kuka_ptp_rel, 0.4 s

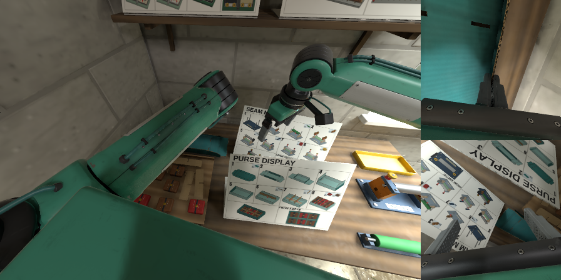R joints 97 32 -81 114 93 -97 32, 514 -84 1203, 14 2 -99, -76 65 -9, 110. L joints 97 -22 139 95 144 39 -16, 683 357 897, 60 8 -80, 79 11 60, 2. Torso joints 744. Base. Head 17 49. Camera 131 23 1532, 63 20 -75, 29 -96 0

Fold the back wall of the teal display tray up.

R: PTP_REL {A1 -0.03, A2 -0.09, A3 -0.03, A4 -0.18, A5 -0.02, A6 0.00, A7 -0.10}
L: PTP_REL {A1 -1.46, A2 -0.74, A3 -0.71, A4 0.38, A5 3.19, A6 0.97, A7 -1.51}
L: GRIP(4.9)
